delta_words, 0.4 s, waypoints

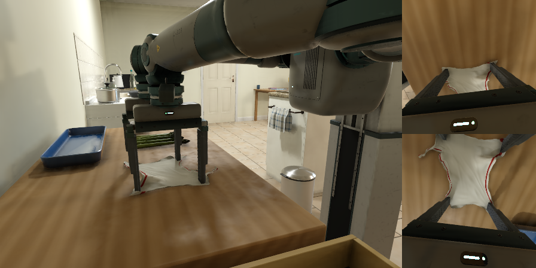R -130 221 617, 0 100 0, -94 0 -33, 115. L -69 222 472, 0 100 0, -95 0 -30, 128. Base. Camera 235, 0 24 97, 100 2 0

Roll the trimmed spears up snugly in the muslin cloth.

R right 4 down 5 away 4 tipaway 0 open 13 L right 2 down 5 near 8 cw 1 open 1
